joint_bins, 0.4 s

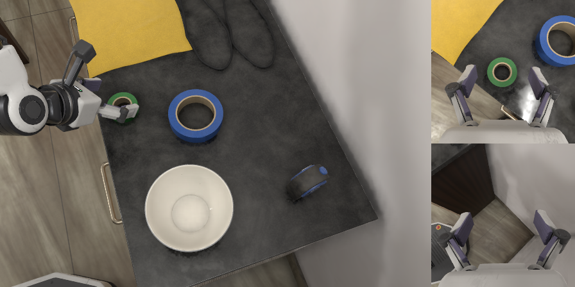R joints 143 35 105 49 -24 60, 615 -317 202, 51 54 -67, 75 -66 4, 96. L joints 132 47 140 21 65 147, 446 450 62, 55 39 -74, 58 -82 0, 84. Torso joints 630. Camera 500 64 644, 16 37 -92, 95 -32 3

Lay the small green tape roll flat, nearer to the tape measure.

128 128 128 128 128 128 255 108 121 117 113 126 145 222 128
